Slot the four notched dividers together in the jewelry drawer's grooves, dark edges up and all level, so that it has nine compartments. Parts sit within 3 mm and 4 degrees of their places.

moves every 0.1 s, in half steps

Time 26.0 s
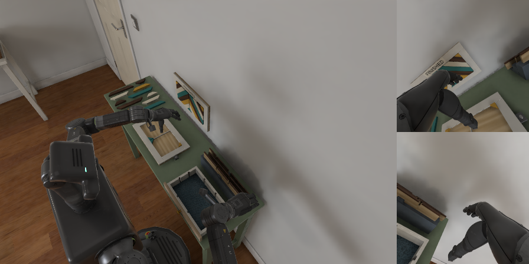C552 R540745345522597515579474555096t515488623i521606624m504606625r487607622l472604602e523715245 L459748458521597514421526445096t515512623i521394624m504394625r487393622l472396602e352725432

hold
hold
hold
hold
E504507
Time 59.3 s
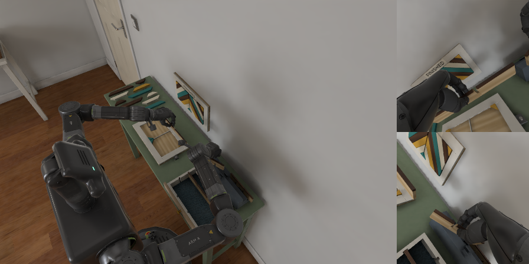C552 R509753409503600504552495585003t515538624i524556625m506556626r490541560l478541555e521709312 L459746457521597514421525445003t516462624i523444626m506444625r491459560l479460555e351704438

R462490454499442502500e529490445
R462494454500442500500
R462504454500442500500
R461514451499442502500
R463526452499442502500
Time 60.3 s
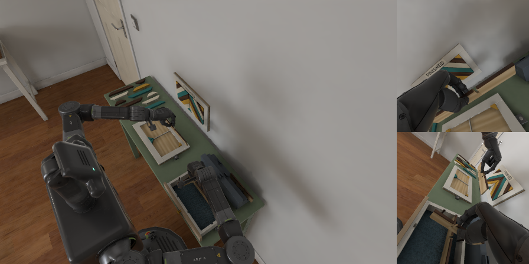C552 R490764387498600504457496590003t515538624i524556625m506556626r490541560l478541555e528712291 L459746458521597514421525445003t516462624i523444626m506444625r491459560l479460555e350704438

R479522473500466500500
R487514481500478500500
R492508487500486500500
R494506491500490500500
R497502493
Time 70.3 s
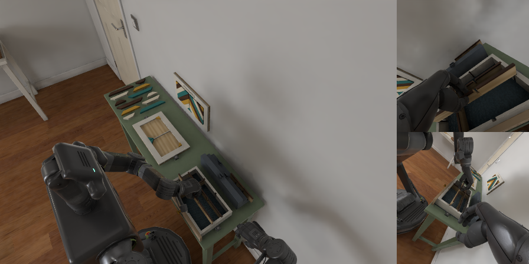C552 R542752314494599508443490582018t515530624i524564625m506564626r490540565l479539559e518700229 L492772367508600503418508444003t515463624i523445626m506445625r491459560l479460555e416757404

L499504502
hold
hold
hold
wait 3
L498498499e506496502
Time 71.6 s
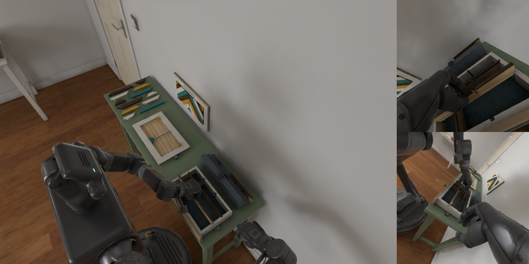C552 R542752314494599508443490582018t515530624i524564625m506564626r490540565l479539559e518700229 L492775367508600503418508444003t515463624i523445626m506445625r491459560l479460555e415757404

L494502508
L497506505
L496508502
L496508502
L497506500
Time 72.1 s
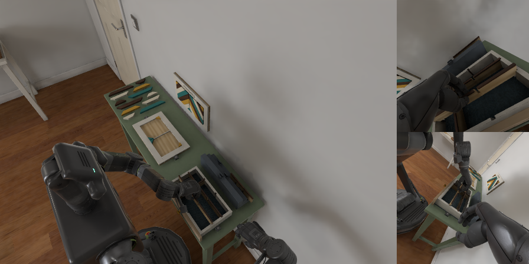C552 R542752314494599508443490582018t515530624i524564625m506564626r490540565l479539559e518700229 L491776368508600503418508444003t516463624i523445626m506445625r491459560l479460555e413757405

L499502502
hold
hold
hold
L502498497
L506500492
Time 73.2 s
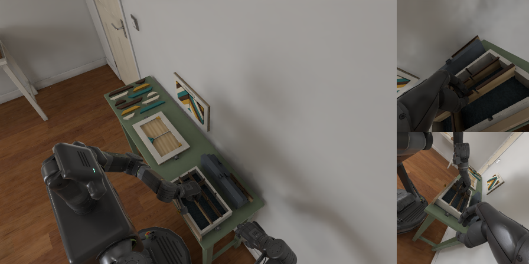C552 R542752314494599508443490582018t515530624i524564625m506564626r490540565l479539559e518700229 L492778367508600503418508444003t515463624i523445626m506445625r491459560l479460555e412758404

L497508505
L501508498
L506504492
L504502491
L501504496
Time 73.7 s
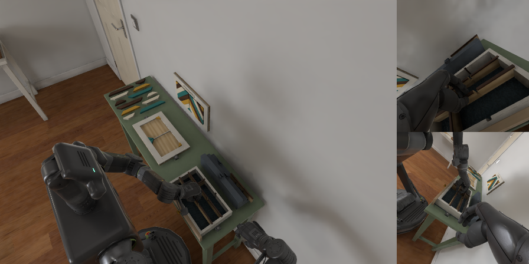C552 R541752314494599508443490582018t515530624i524564625m506564626r490540565l479539559e518700229 L492780367508600503418508444003t515462624i523445626m506445625r491459560l479460555e412758403

L494504505
L492502511
L493504510e495496511
L495508507
L496510502t501496499
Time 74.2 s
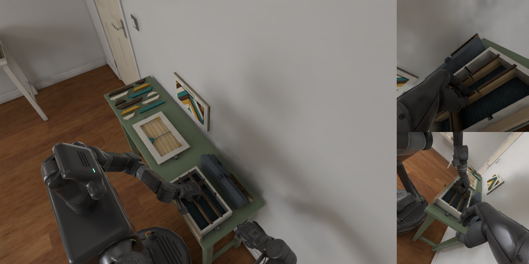C552 R541752314494599508443490582018t515530624i524564625m506564626r490540565l479539559e518700229 L492781368508600503418508444001t516462624i523445626m506445625r491459560l479460555e411758405

L496512502i500503499
L499510502t501496499
L499504502i500503499
hold
hold
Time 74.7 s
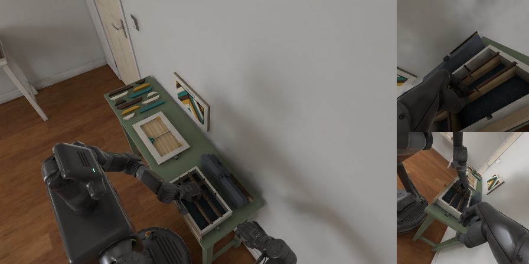C552 R541752314494599508443490582018t515530624i524564625m506564626r490540565l479539559e518700229 L491783368508600503418508444003t516463624i524445626m506445625r491459560l479460555e410758405

hold
Lt500498500i500501500m500501500
L498496499t499500500i499500500m500501500
Lt500501500i500499500m500499500
L499492502t500502500i500498500m500498500
L499476502t500502500i500498500m500497500
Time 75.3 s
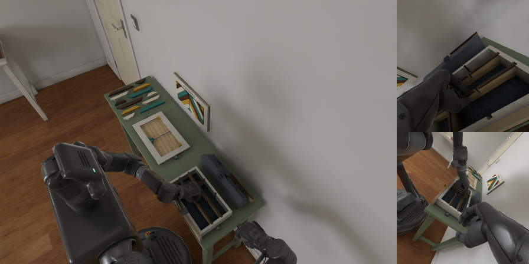C552 R542752314494599508443490582018t515530624i524564625m506564626r490540565l479539559e518700229 L491782368508600503418508444006t516465625i524443626m506443625r491459560l479460555e411758405

L499456502t500503500i500497500m500497500
L503438502t500505500i500493500m500494500r500500502l500500502
L515430506l500501503
L546442515m500496500e556474500
L574460523499500502500r500500502l501501503e566468497
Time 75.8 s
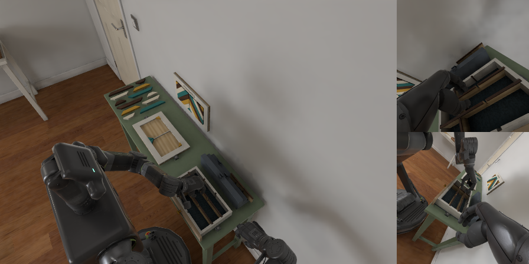C552 R541752314494599508443490582018t515530624i524564625m506564626r490540565l479539559e518700229 L498768370508600503418508444018t515470625i524436626m506437625r491459562l478461557e419755405

L594476526l500500502e568466494
L600482528499500502500r499500502l500500502e566466490
R497498500 L603484531499500502500r499500502l500500501e565462487
L601484529499500502500e565458484
L601486529
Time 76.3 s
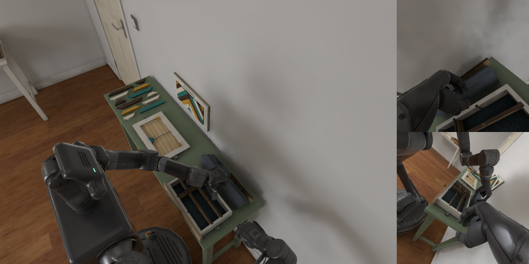C552 R542752314494599508443490582018t515530624i524564625m506564626r490540565l479539559e518700229 L523764377504600502417505444019t515470625i524436626m506436625r490459565l478461560e436746402

L601486529500500500500r500501501
L600488528500500500500e567438484
L597492526500500500500e567422495
L575510525500500500500e550428506
L548530522e531450505
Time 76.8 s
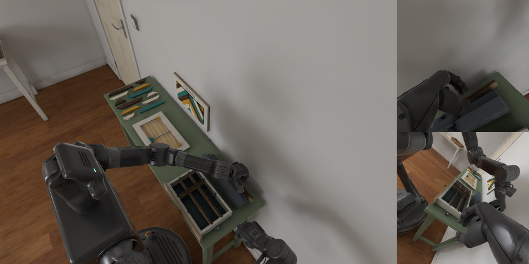C552 R542753314494599508443490582018t515530624i524564625m506564626r490540565l479539559e518700229 L546764383502600501417502444019t515470625i524436626m506436625r490460566l478461560e451730399

L523536516e513476502
L509528509e507488500
L502520504e504494501
L500512503e504494501
Le503496500
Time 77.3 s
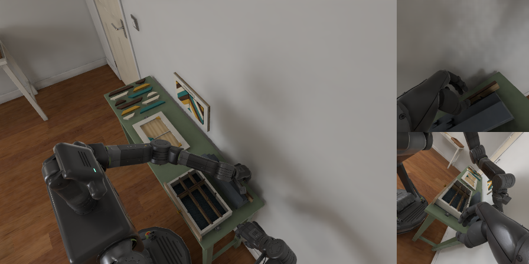C552 R541753314494599508443490582018t515530624i524564625m506564626r490540565l479539559e518700229 L549770384503600501417503444019t515470625i524436626m506436625r490460566l478461560e453726400

L499500502
hold
hold
hold
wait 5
L496510499e504494501
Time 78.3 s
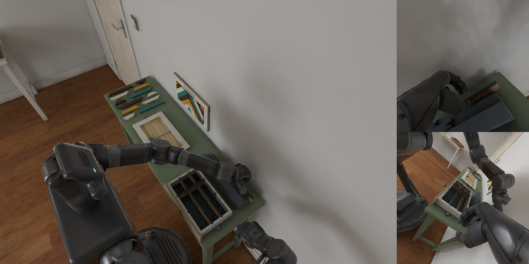C552 R542753314494599508443490582018t515530624i524564625m506564626r490540565l479539559e518700229 L549771384503600501417503444019t515470625i524436626m506436625r490460566l478461560e453726400

L497524498e503490502
L497528500503500500500e504492501
L497524500e504496498
L497518500e503496500
L497510500t500496500i500505500m500503500e503494500
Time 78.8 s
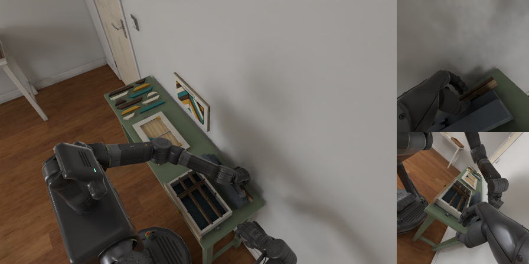C552 R542753314494599508443490582018t515530624i524564625m506564626r490540565l479539559e518700229 L549777384503600503417504444019t515470625i524436626m506436625r490460566l478461560e454724401

Lt500494500i500507500m500505500e503494500
Li500507500m500505500
Lt499494500i500507499m500505500
Lt499495500i500507499m500505500
Lt500495500i500506500m500505500
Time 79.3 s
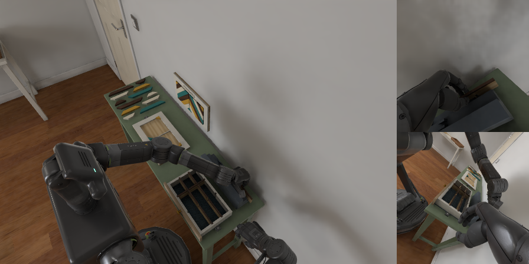C552 R542753314494599508443490582018t515530624i524564625m506564626r490540565l479539559e518700229 L549777384503600503417504444003t515463625i525445626m506444626r490460566l478461560e454723401

Lt500500499i499501500m500506500
Lt501493498i498503498m500502499
L497496500t501491497i498504497r500500497l501500498
L497480500l501500497e504484505
L497460500r500500497e505476511
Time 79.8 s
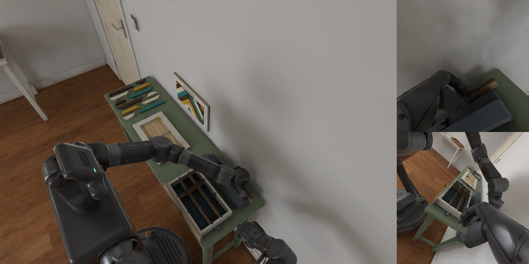C552 R542752314494599508443490582018t515530624i524564625m506564626r490540565l479539559e518700229 L549775384503600503417504444002t515462625i524445625m507444626r490460564l479461557e454723401

L497446500m499503498r500500497l500500497e505472513
L497444500
L497442500
L494444498t501493498r500499499l500499499
L481446489500502500500
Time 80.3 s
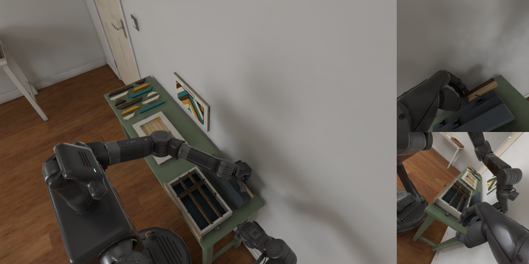C552 R542753314494599508443490582018t515530624i524564625m506564626r490540565l479539559e518700229 L549762384503600503417504444002t515462625i524445625m506444625r490460561l478460555e455717405

L463452479500506500500
L445464471500524500500
L436474470500542500500e461498556
L432482475500556500500
L436486477499562502500
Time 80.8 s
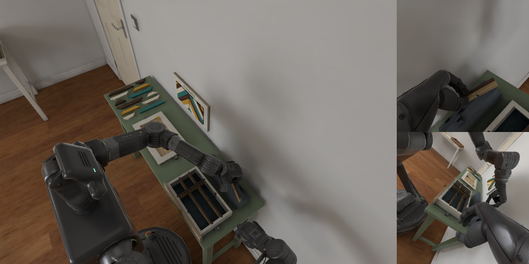C552 R541752314494599508443490582018t515530624i524564625m506564626r490540565l479539559e518700229 L535755377505600502404505472002t515462625i524445625m506444625r490460561l478460555e447715416

L440490478499562502500
L441492476499562502500
L440498478499562502500
L440506478497562500500
L440518478498564499500t500493498i500504499r500499499e458500532
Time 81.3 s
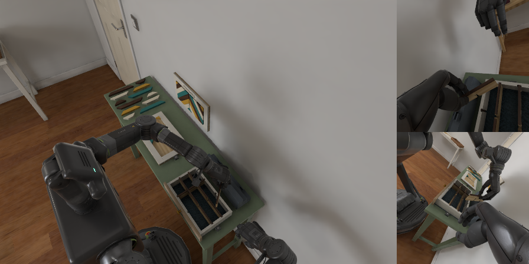C552 R542753314494599508443490582018t515530624i524564625m506564626r490540565l479539559e518700229 L520755371504600499403504525002t515462625i524445625m506444625r490460560l478460555e436716427

L440528478500564500500e462500527
L440536480499562502500
L442538479499560502500
L446538479497556500500
L452532481498552499500
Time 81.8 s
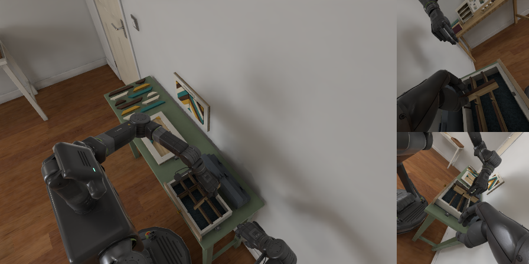C552 R542753314494599508443490582018t515530624i524564625m506564626r490540565l479539559e518700229 L507764366503600497428504570002t514462625i525446626m506444625r490459560l478460555e427717432

L462524488498538499500
L473516493500526500500
L482510495499516502500
L490504498499510502500
L494502498
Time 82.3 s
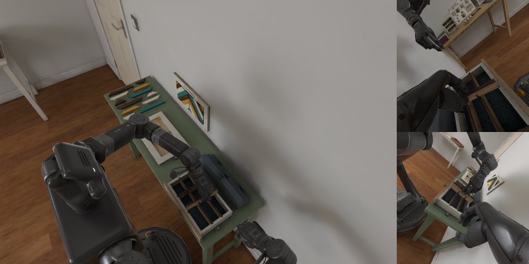C552 R542753314494599508443490582018t515530624i524564625m506564626r490540565l479539559e518700229 L502767364502600497443504582002t514462625i525446626m506444625r490459560l478460555e426719432

L496498499500502500500
hold
hold
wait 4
L498498499500498500500
L498500499502494501500
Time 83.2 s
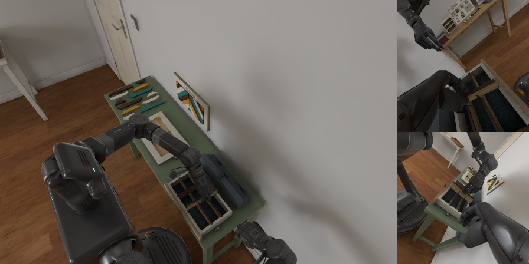C552 R542752314494599508443490582018t515530624i524564625m506564626r490540565l479539559e518700229 L501768364502600497442504581002t514462625i525446626m506444625r490459560l478460555e426719432

L498500499502490501500
L499500502502490501500
L499502502500492500500
L497506500500494500500
L497510500
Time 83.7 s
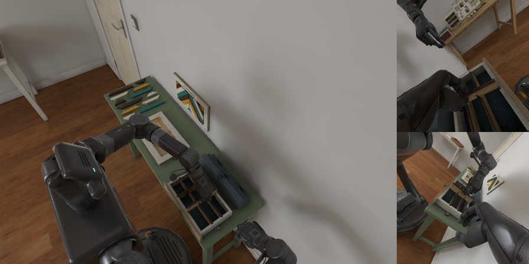C552 R542753314494599508443490582018t515530624i524564625m506564626r490540565l479539559e518700229 L502769364501600498437503577002t514462625i525446626m506444625r490459560l478460555e425720432

L497512500
L497514500
L497516500
L497514500
L497510500
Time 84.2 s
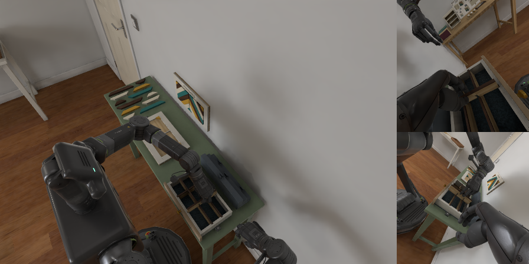C552 R542753314494599508443490582018t515530624i524564625m506564626r490540565l479539559e518700229 L502773364501600498436503577002t514462625i525446626m506444625r490459560l478460555e425722432

hold
hold
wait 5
L496498499
L494498498
L494500498
